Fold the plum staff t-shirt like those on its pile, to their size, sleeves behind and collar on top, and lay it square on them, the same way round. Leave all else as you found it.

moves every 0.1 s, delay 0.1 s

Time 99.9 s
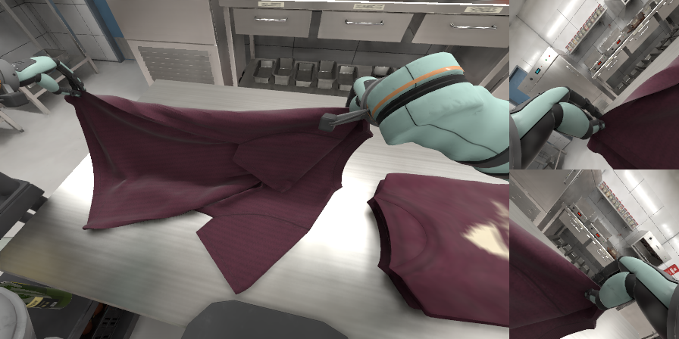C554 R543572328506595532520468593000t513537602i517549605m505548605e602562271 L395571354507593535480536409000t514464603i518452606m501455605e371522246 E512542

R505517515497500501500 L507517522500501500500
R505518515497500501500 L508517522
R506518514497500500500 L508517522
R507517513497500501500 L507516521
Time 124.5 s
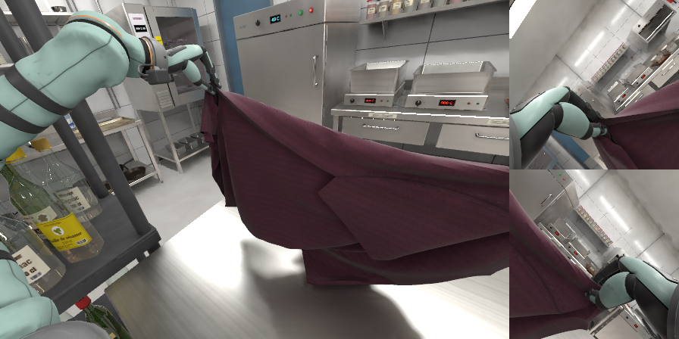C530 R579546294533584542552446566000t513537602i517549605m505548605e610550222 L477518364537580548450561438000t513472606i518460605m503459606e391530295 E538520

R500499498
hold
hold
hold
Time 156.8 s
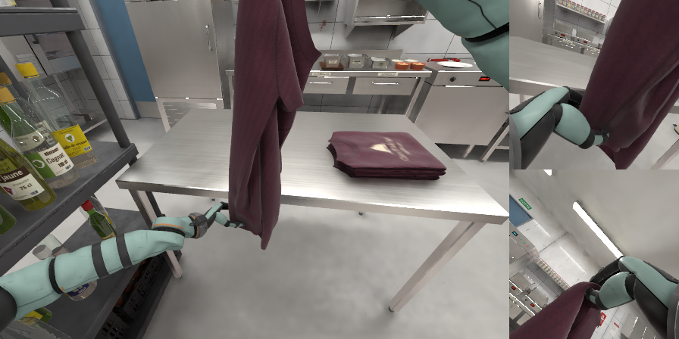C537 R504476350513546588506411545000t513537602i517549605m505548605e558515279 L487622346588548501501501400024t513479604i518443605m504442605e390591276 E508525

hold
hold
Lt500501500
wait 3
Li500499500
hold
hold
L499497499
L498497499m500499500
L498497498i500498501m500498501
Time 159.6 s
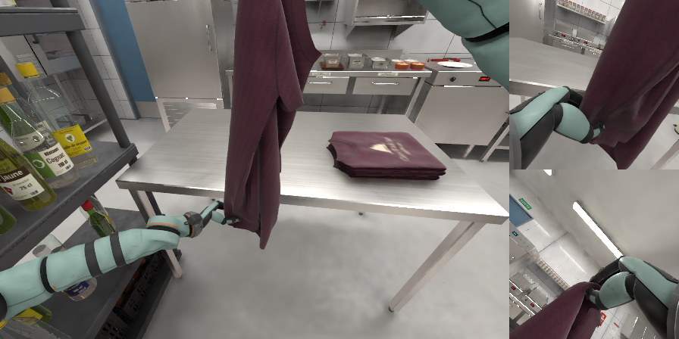C537 R504476350513546588506411545000t513537602i517549605m505548605e558515279 L484621346588548501501501400002t514466602i517452604m504452604e388589276 E508525

Lm500503499
R502499498 L499498499t501489496i500508497m500505499
R503500497 L493499499500497500500t502479490i500515493m500508497
R504502495499500500500 L486500498500494500500t503474486i499518491m501510496
R504503495498500500500 L482500498500493500500t503473485i498518491m501510495e493506488
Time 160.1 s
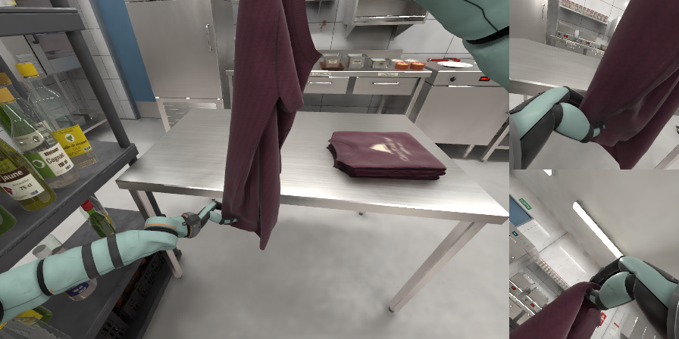C537 R504477350513546588506411545000t513537602i517549605m505548605e558515279 L482621346588548504504500400000t515466602i520454604m503453604e388589275 E508525

R504504496498500501500 L481500498500493500500
R505504496498500501500 L480500499500492500500t503473485i497519491m500510495
R506504495498500501500 L479499499500491500500i499520490
R506505495497500501500 L478498499500491501500t504473484m500511495
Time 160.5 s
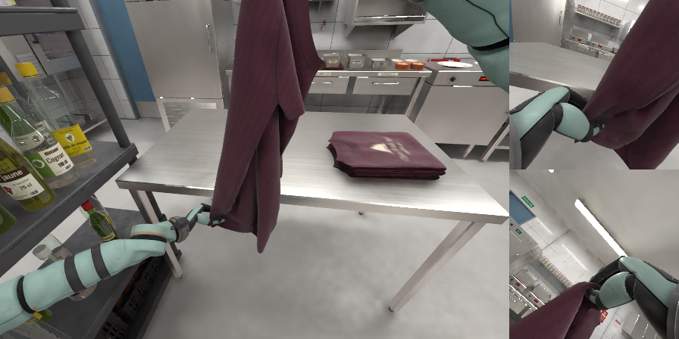C537 R506479349512549586506413548000t513537602i517549605m505548605e560516280 L473622347587548514516500401000t514465602i517453604m504454604e384592268 E508525

R506506495 L477497498500491501500t504472484i499521489
R506506494498500500500 L476497498500490500500
R506506494497500500500 L476497499500490500500
R506507495497500501500 L476497500500489500500m500511494
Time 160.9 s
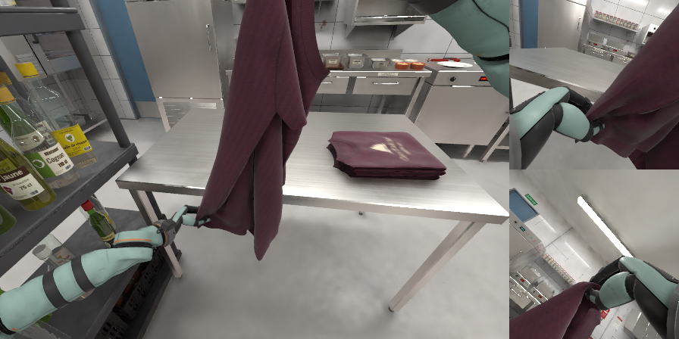C537 R508483347512552585507415551000t513537602i517549605m505548605e563518280 L462621347583548526530500405000t514465602i518453604m505454605e381595260 E508525

R506508495497500501500 L475496500500489501500
R507508495497501500500 L474495499500489501500e495502487
R507508494497501500500 L473494499500488500500e496501488
R507509494497500501500 L473492499500488500500
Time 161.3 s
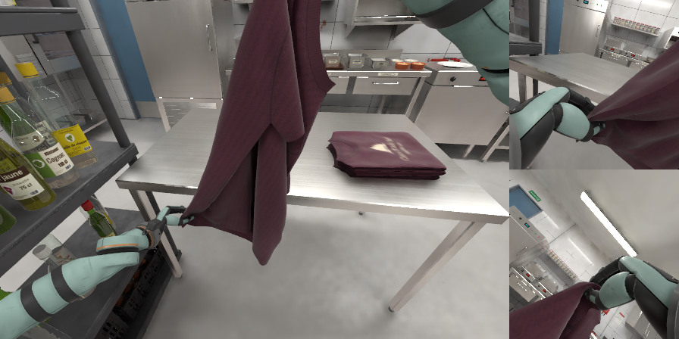C537 R511487345512556582507417555000t513537602i517549605m505548605e565521281 L449620348577549540546500411000t515465603i519453604m507454605e378597253 E508525

R507510493496500501500 L473491499500488501500
R508511494496500501500 L473490499500487501500
R507511494497500501500 L473489500501488501500
R507511493497500500500 L473489500501491504500
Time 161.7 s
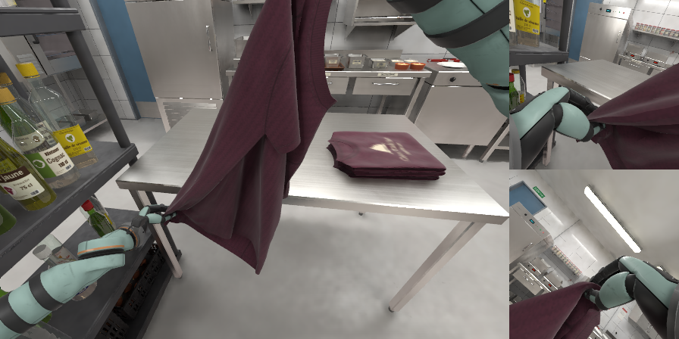C537 R513493343511560579508420560000t513537602i517549605m505548605e569524282 L436617349568550553562500421000t515465603i519453604m507454605e376597247 E508525

R508511493496500500500 L473488500502494508500e491487496
R508512494496500501500e508504501 L474487500503498511500
R508514494496501501500 L475487500504501514500
R508514494496501501500 L476485500504502515500
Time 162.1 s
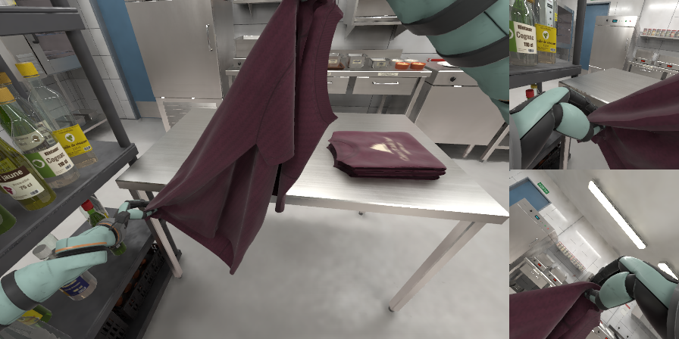C537 R516499341511564576509423564000t513537602i517549605m505548605e572526282 L424612350558556559566511425000t515465603i519453605m507454605e372591244 E508525

R508515494496500501500 L477485499504502515500
R508517494496500501500 L477484499504502515500
R508517494496500500500 L478484500504502515500
R508517494496500500500 L479484500504502515500
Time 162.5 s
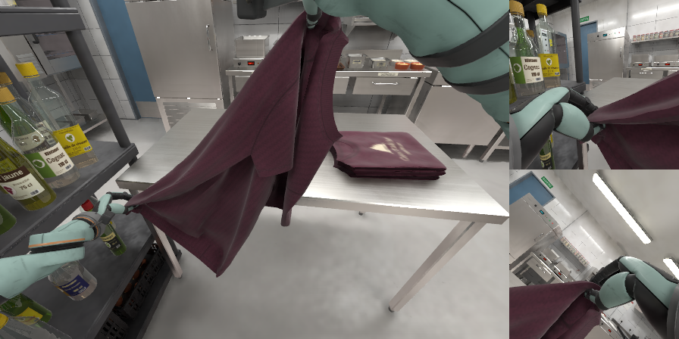C537 R519507339510569572510427568000t513537602i517549605m505548605e576531283 L413607350546565561558530424000t515465603i519453605m507454605e368581241 E508525

R508518494496500501500 L480483499504502514500e494476497
R508518493496500501500 L482482499504502514500
R509518493496500501500 L483482499504502515500
R509518493496501501500 L484482499504502515500
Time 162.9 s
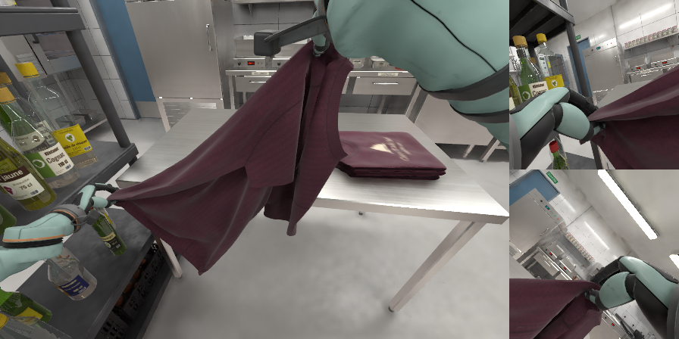C537 R522516337510573568510431572000t513537602i517549605m505548605e581535283 L403601351533570564547546425000t515465603i519453605m507454605e365571239 E508525

R508519494496501500500 L485482499503502514500
R507521494496500500500 L487482499501501511500
R507521494496500501500 L489482499500500509500
R508520494496500501500 L489482498499499508500
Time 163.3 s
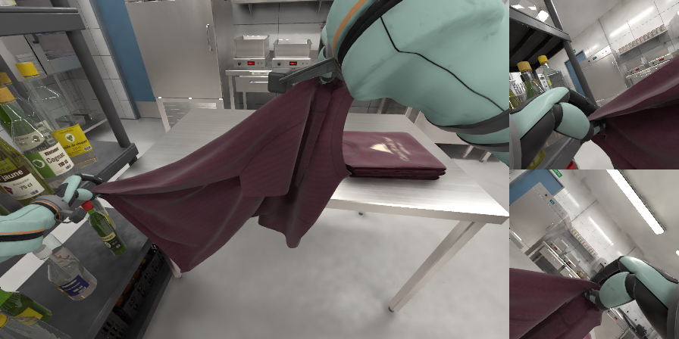C537 R525526335509576564510435576000t513537602i517549605m505548605e585540282 L396594351521573565535556425000t515465603i519453605m507454605e364562238 E508525

R509520494496500501500 L490482498498499507500
R508520493496500501500 L492482499498499506500
R506520494497500500500 L494481499498499506500
R506519495497500500500 L495481498498499506500
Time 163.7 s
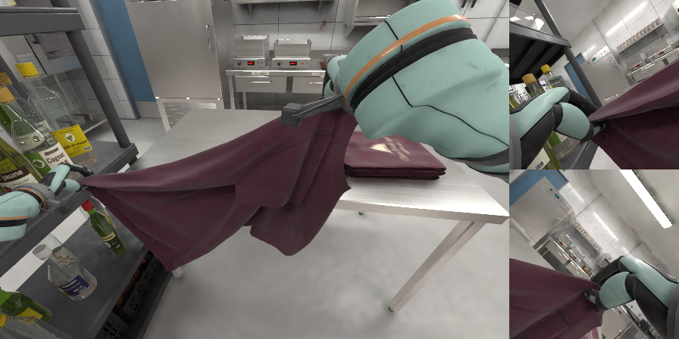C537 R528535333508580560511439579000t513537602i517549605m505548605e589545281 L392588351513576563530558424000t516465603i519453605m507454605e364552237 E508525

R506519495496500501500 L496482497498499506500
R506519495496501501500 L498483497498499506500
R506518495497501500500 L498484497498499506500
R506519495497500500500 L499484497498499506500
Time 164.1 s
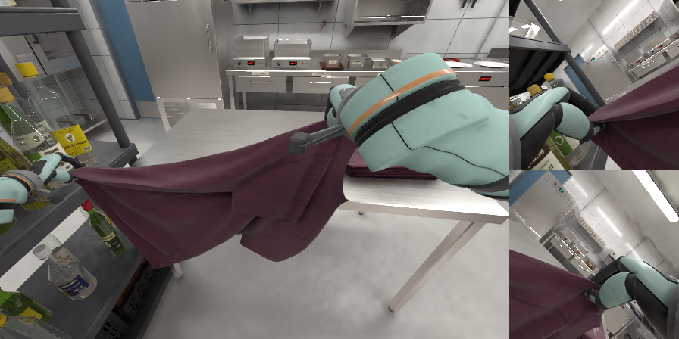C537 R531545331508583555512444582000t513537602i517549605m505548605e593550280 L389581350505580560525557422000t516465603i519453605m507454605e365547237 E508525

R506519495497500501500 L500484497498500506500
R506518495497500501500 L501485498499500505500
R506517495 L501485499499499505500
R505515496498500500500 L502486498499499505500
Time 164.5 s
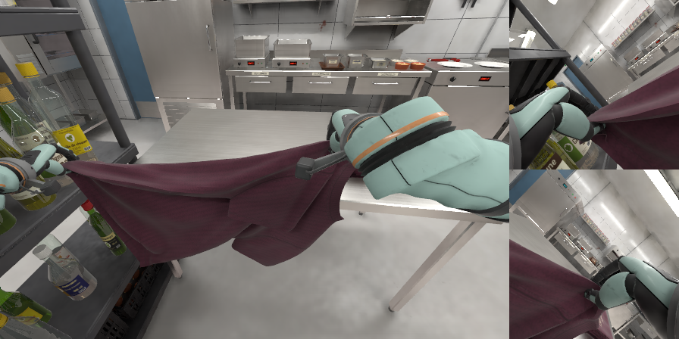C537 R533554329507585552512447584000t513537602i517549605m505548605e596554278 L389575350498581558521557421000t516465603i519453605m507454605e365545236 E508525

R505514496497500500500 L502487497499499504500
R504514496 L502487497498500504500
R504513496498500501500 L503488497498500504500
R504512497498500501500 L504489497499500504500
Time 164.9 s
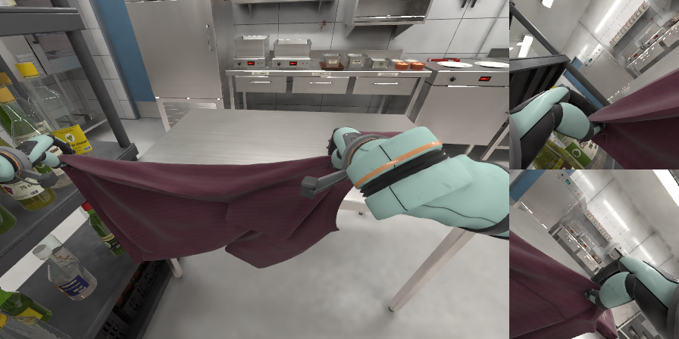C537 R534562328507587550512450586000t513537602i517549605m505548605e599559277 L389570349492583556518556419000t516465603i519453605m508454605e365544237 E508525

R504510497498500500500 L504489497499500503500
R503505497 L503493497
R501501498
hold
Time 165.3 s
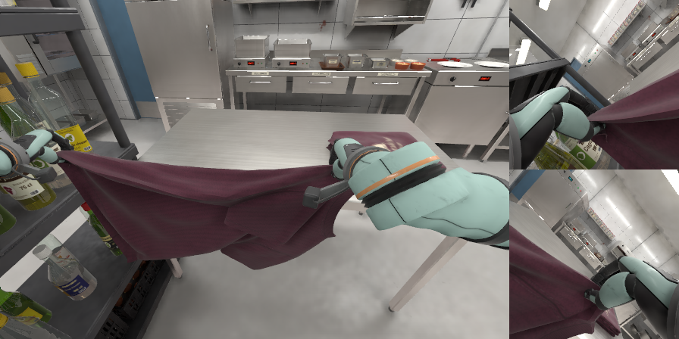C537 R535566327507588548512452587000t513537602i517549605m505548605e600561275 L390568349489583555516556418000t516465603i519453605m508454605e365543237 E508525

hold
hold
L501497499
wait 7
Le499505502
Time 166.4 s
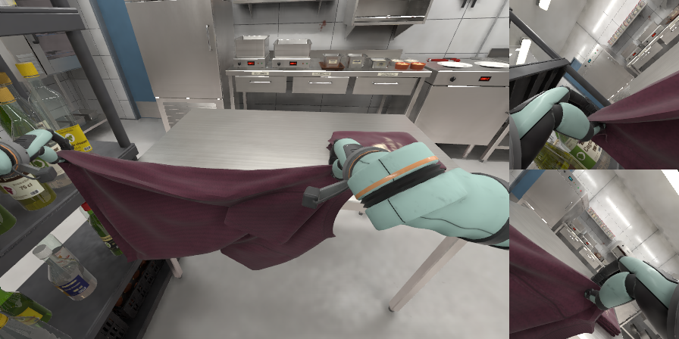C537 R535566327507588547512452587000t513537602i517549605m505548605e600561276 L390568349489583555516556418000t516465603i519453605m508454605e365543237 E508525

Le498513504
Le498517505
Le498520505
Le498526506
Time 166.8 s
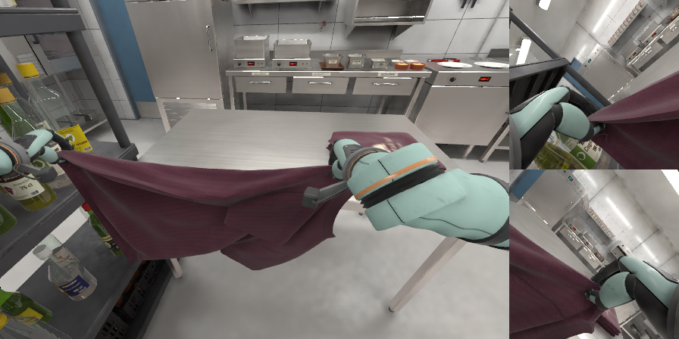C537 R535566327507588547512452587000t513537602i517549605m505548605e600561276 L390568349489583555516556418000t516465603i519453605m508454605e364548238 E508525

Le498529507
Le501529508
hold
hold
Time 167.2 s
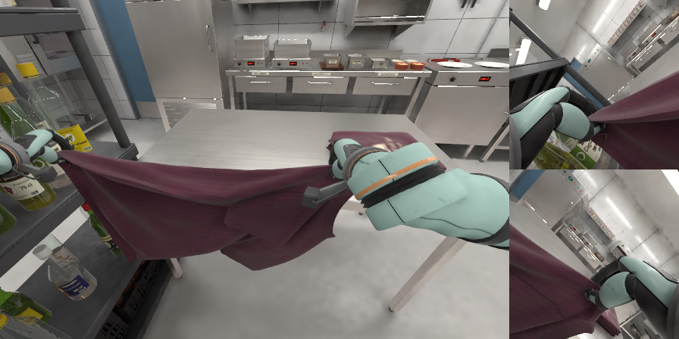C537 R535566327507588547512452587000t513537602i517549605m505548605e600562275 L390568349489583555516556418000t516465603i519453605m508454605e364561240 E508525

Le500503501
hold
hold
hold
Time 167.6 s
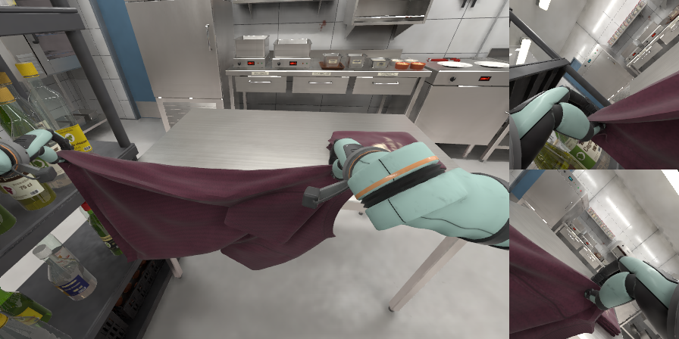C537 R535566327507588547512452587000t513537602i517549605m505548605e600561276 L390568349489583555516556418000t516465603i519453605m508454605e364563241 E508525

B502500500
B507500500
B514500500
B522500500
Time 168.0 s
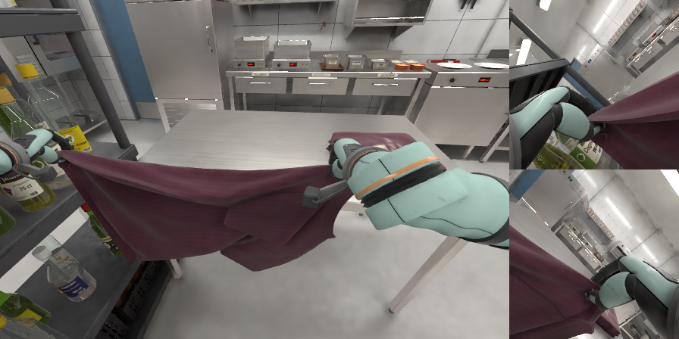C537 R535566328507588548512452587000t513537602i517549605m505548605e600562276 L390567349489583555516556419000t516465603i519453605m508454605e364563241 E508525

B529500500
B536500500
B542500500
R501498499 B547500500
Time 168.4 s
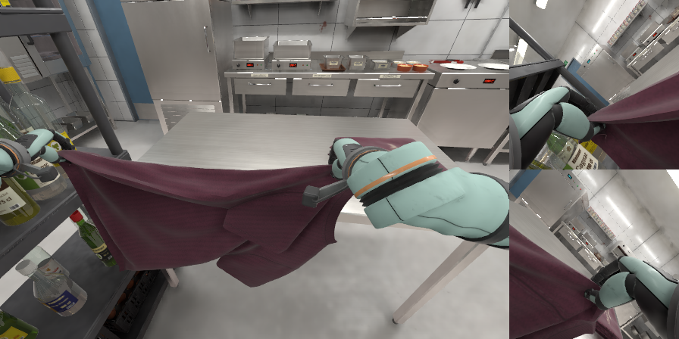C537 R535566328507588547512452587000t513537602i517549605m505548605e600562274 L390568349489583555516556419000t516465603i519453605m508454605e364563239 E508525

B552499500
B556499500
B560500500
B562500499
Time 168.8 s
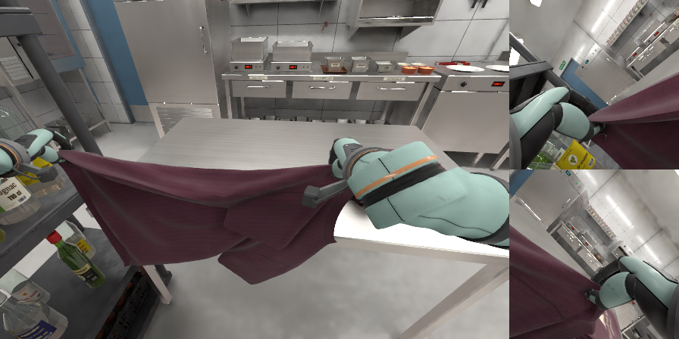C537 R535566328507588548512452587000t513537602i517549605m505548605e599562273 L390568349489583555516556419000t516465603i519453605m508454605e364563238 E508525

B564500499
B566500500
B566500500
B565499500
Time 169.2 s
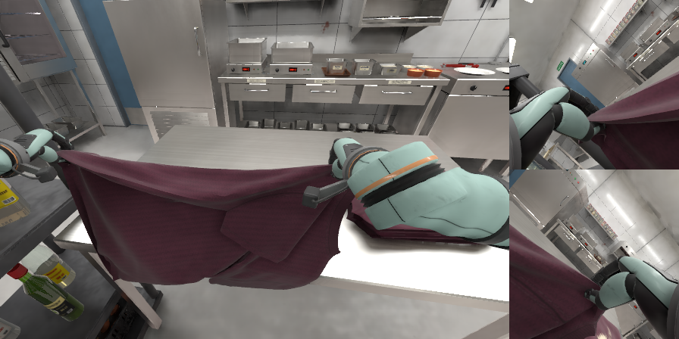C537 R535566327507588547512452587000t513537602i517549605m505548605e600561272 L390568349489583555516556418000t516465603i519453605m508454605e364563237 E508525

B564499500
B563500500
B560500500
B556500500
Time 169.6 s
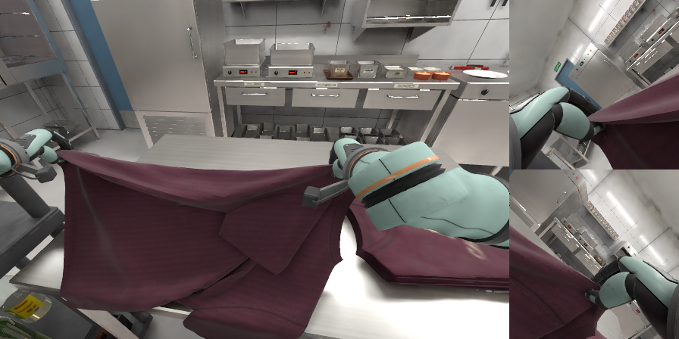C537 R535566327507588547512452587000t513537602i517549605m505548605e599561272 L390567349489583555516556418000t516465603i519453605m508454605e363563237 E508525

B551500500
B546500500
B541499500
B534499499
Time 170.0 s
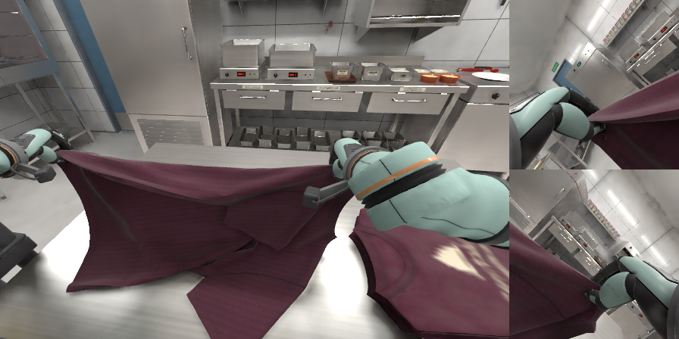C537 R535566327507588547512452587000t513537602i517549605m505548605e600561273 L390568348489583555516556418000t516465603i519453605m508454605e364563237 E508525

B528500499
B521500500
B514500501
B506500500
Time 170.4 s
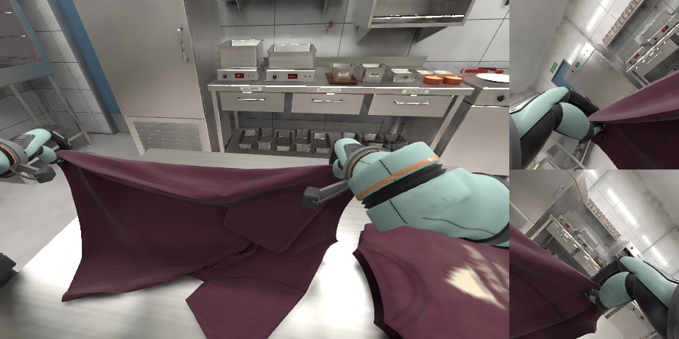C538 R535566327507588547512452587000t513537602i517549605m505548605e600561274 L390568348489583555516556418000t516465603i519453605m508454605e364563238 E508525

hold
hold
hold
hold
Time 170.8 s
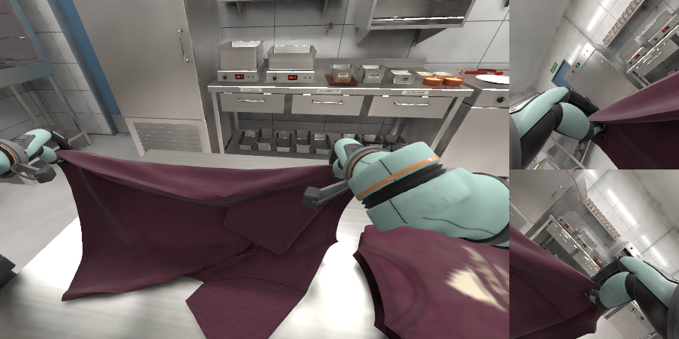C537 R535566327507588548512452587000t513537602i517549605m505548605e600561276 L390567349489583555516556419000t516465603i519453605m508454605e364563241 E508525

hold
hold
hold
hold
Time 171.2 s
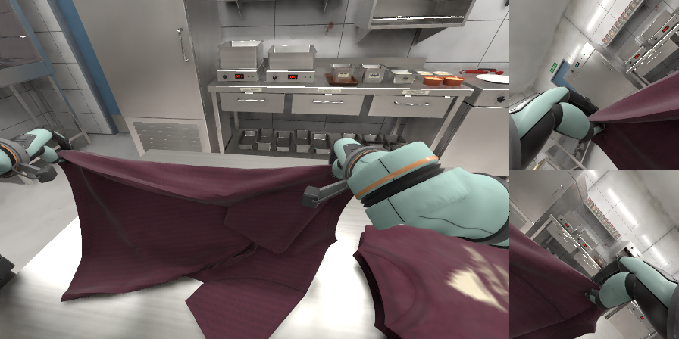C537 R535566327507588547512452587000t513537602i517549605m505548605e600561275 L390568349489583555516556418000t516465603i519453605m508454605e364563240 E508525

E501502
R501499499 E509517
E523545
E538574
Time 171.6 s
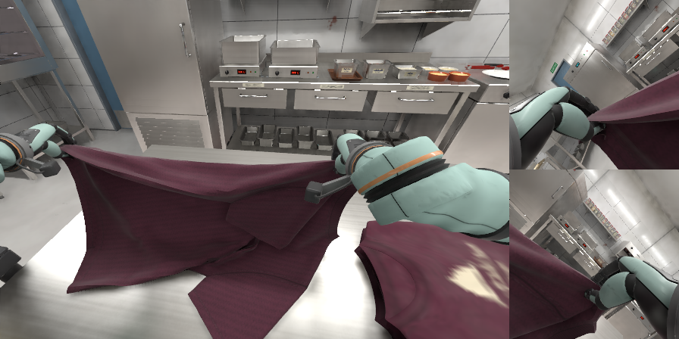C539 R537565327508588547514452587000t513537602i517549605m505548605e601561274 L392567351490583555514556418000t516465603i519453605m508454605e365562243 E509527

E547591
E545586
E531560
hold
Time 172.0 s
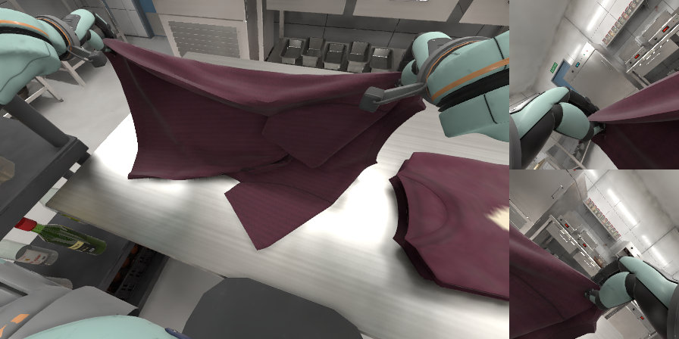C560 R556557321517588545530452583000t513537602i517549605m505548605e609553257 L418559372501583556499556417000t516465603i519453605m508454605e371554271 E520548

hold
hold
hold
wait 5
R500498497 L500498497 B501500500
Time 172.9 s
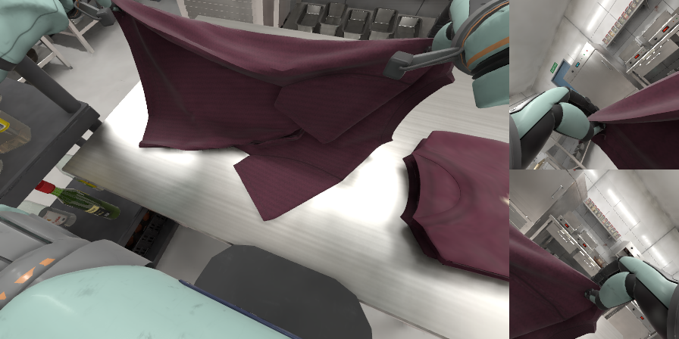C563 R559556320518588544533452581000t513537602i517549605m505548605e610551255 L423557376503583556496556417000t516465603i519453605m508454605e373552277 E522552

R499498494 L499498494 B504500500
R498499492 L498498492 B507500500
R497499491 L497499491 B510500500
R496499489 L496499489 B512500499
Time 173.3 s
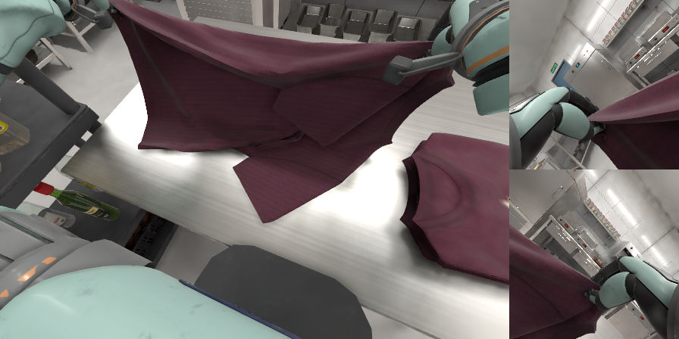C563 R559556318518588545532452581000t513537602i517549605m505548605e610551254 L423557374502583556496556417000t516465603i519453605m508454605e372554275 E522552

R495499487 L495498487 B513500499
R495498485 L495498485 B513500500
R495497485 L495497485 B513500500
R496498487 L495497487 B512500500
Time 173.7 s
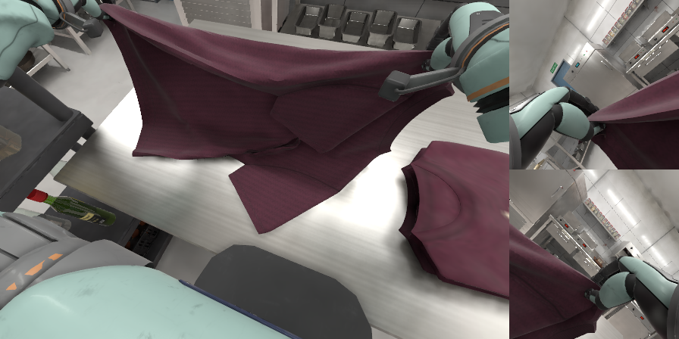C563 R556556313518588545532452581000t513537602i517549605m505548605e610548254 L420557368503583556496556417000t516465603i519453605m508455605e370558270 E522552

R497499489 L497498489 B511500500
R497498491 L498498491 B509500500
R498498494 L499498494 B505500500
L499498496
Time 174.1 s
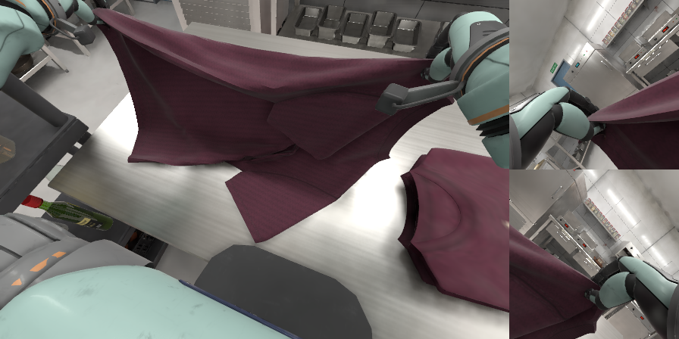C563 R555556309518588545532452581000t513537602i517549605m505548605e610545254 L419557364503583556496556417000t516465603i519453605m508455605e370561267 E522552

hold
hold
hold
hold
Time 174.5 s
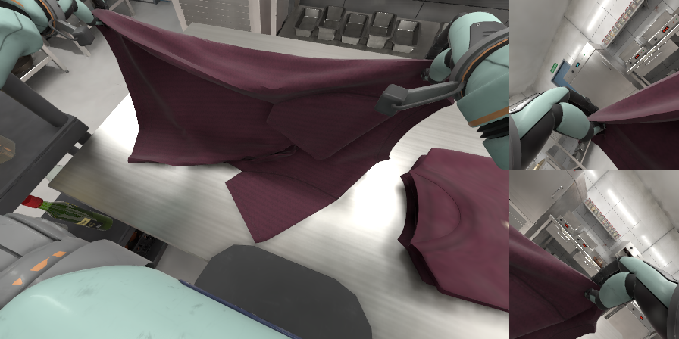C563 R555555309518588545532452581000t513537602i517549605m505548605e610544255 L418557364503583556496556417000t516465603i519453605m508455605e370561268 E522552

R501499499
hold
hold
hold
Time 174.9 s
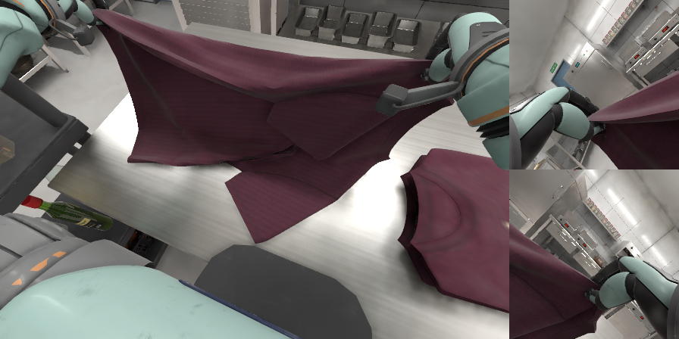C563 R555556309518588544533452582000t513537602i517549605m505548605e610544254 L418557364503583556496556417000t516465603i519453605m508455605e370561267 E522552

hold
R501503502 L502502504
R503508505499500501500 L504507509
R504510507498500501500 L505510511
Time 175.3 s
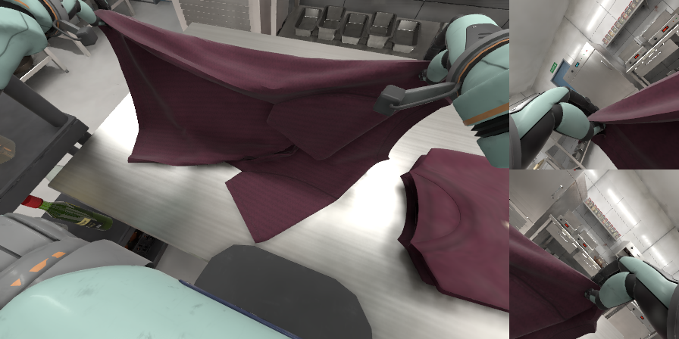C563 R555557310518588544533452582000t513537602i517549605m505548605e610545255 L419559366502583556496556417000t516465603i519453605m508455605e370561268 E522552

R504510508498500501500 L505510511499500500500
R505512508498500501500 L505511512
R505514508498500501500 L505513514
R506514510498500501500 L506514516500499501500
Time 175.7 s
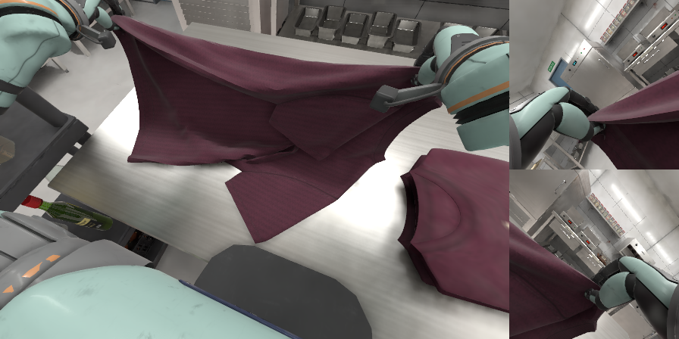C563 R557563314517590541533456583000t513537602i517549605m505548605e610552254 L421565372502584555496555416000t516465603i519453605m508455605e371560272 E522552

R506514512498500501500 L507515518499499501500
R506516513498500501500 L507516519499500500500
R506517513497500501500 L507517519
R506518514497500502500 L508518518499500500500
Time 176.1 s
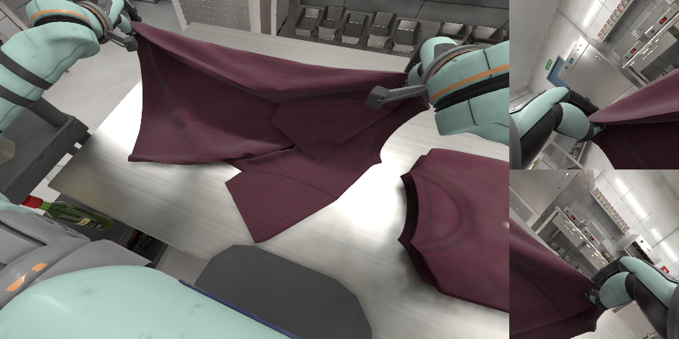C563 R559571320515592537534460585000t513537602i517549605m505548605e610558253 L424573381501585553496553416000t516465603i519453605m508455605e374560279 E522552

R507517515497500502500 L508518519
R508518515497500501500 L508517520499500500500
R507518516497500501500 L508517520499501500500
R507518517497500502500 L508518520498501500500
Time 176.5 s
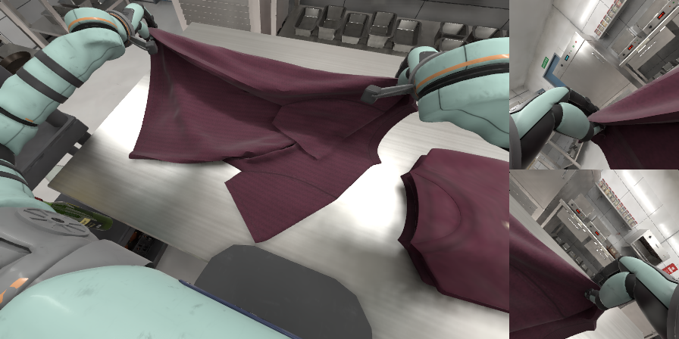C563 R562579327514594532535465587000t513537602i517549605m505548605e609562253 L427582390501586551496551414000t516465603i519453605m508455605e380565286 E522552

R507519517497500502500 L508519520498501500500
R507520517497500502500 L508518520499501500500
R506519517497499502500 L508518519499502499500
R507518516497499502500 L508517519498502500500
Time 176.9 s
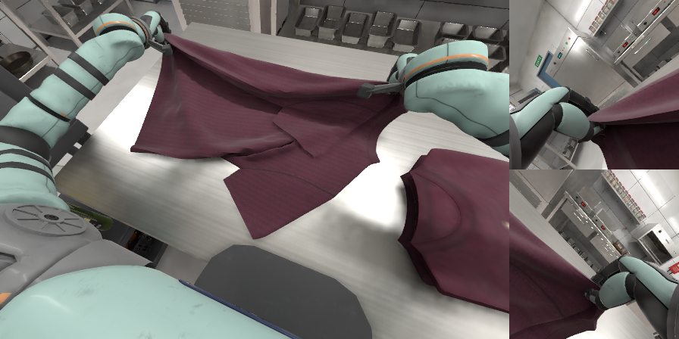C563 R565589336511596526536471589000t513537602i517549605m505548605e607566254 L430591399502587549495549413000t516465603i519453605m508455605e387571293 E522552

R507518516497500502500 L508517519498501500500
R506517515497500502500 L508516518
R506517513497500501500 L507515518499500500500
R505516512497500501500 L507514517498501500500
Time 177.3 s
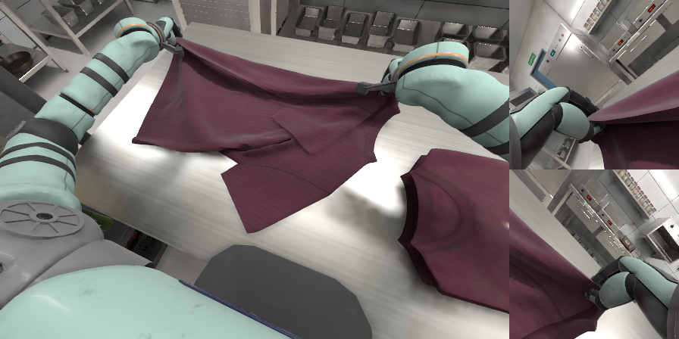C563 R567598343509597521536477590000t513537602i517549605m505548605e604569255 L433600408503589546493546412000t516465603i519453605m508455605e395575299 E522552

R505515512497500502500 L508511515
R504513510498500502500 L508509513499500500500
R504512509498500501500 L507509513
R504511508498500501500 L506507512499499501500
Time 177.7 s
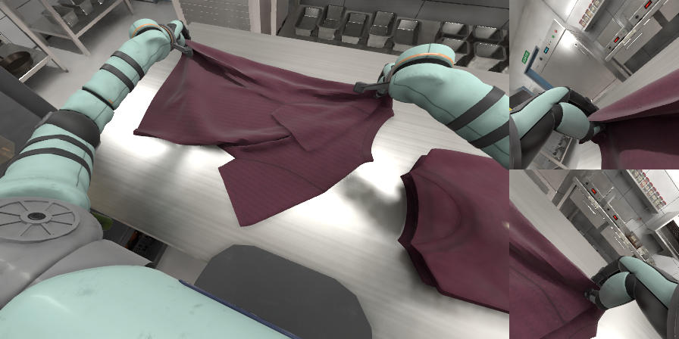C563 R569605348506598516536482591000t513537602i517549605m505548605e601570258 L437606415503590544493544410000t516465603i519453605m508455605e403577305 E522552

R504509508498500501500 L505505511
R503505504 L503502506500500500500
hold
hold
